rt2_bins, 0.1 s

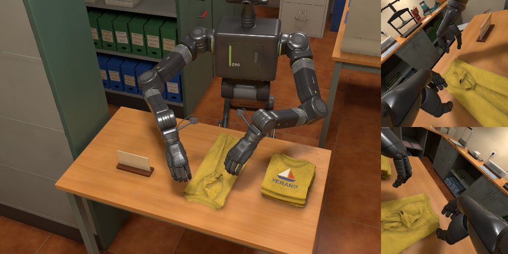R 644 -155 112, -9 14 -99, 91 42 -2, 37, tips 15 21 124, 21 73 125, 4 73 125, -13 74 122, -28 76 109. L 579 25 120, -15 -9 -99, -77 63 6, 37, tips 15 -21 124, 21 -73 125, 4 -73 125, -12 -74 121, -28 -76 109. Base. Camera 1717 157 1260, -75 -20 -64, -22 98 -5

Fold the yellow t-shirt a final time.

0 132 127 128 129 129 114 156 128 128 128 128 128 128 128 128 128 128 128 128 128 128 128 142 123 128 127 129 139 156 128 128 128 128 128 128 128 128 128 128 128 128 128 128 128 128 128 128
